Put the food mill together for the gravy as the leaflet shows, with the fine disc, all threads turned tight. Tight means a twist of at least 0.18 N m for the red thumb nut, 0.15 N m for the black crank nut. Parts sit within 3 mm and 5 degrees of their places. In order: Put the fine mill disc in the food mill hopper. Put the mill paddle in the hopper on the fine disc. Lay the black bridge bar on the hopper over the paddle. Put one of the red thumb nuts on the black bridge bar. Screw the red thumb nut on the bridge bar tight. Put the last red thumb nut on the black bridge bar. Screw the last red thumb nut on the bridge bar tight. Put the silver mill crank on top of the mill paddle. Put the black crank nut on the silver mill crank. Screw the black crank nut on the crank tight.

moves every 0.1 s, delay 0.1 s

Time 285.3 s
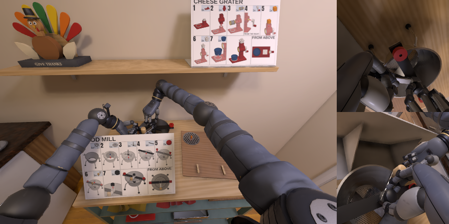C535 R482611382500600500436500423023t515527624i524564626m506566625r490540566l478539560e539564340 L465611371592522533525403498000t521456581i517452625m506457575r490460566l478461560e409594278

R501499500500501500500t501512498i499497498m500493498r500500497l501500497
R500499500500512500500t501510498m500495498l501501497
R500500500500528500500t501510498i499496499m500494498r500500497
R501499500500539500500t501511498i499495499r500500497l501501498e556509502
R502499500500545500500t501513497i499494499m499493498l500500498
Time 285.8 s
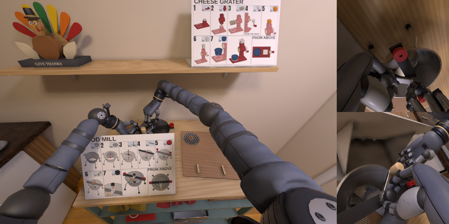C535 R482611382501600500422501437020t515529624i524565625m507564625r490540563l479540557e549566341 L465611371592522533524403498000t521456581i517452625m506457575r490460566l478461560e410594278

R501500500500549501500t501514496i499493498m499492497r500500497l500500498e553499496
R499500499500548501500r500500497l500500498
R499499499500544501500t501513496l500501498
R500499500500542501500r500501497l500501498
R500500500500541500500
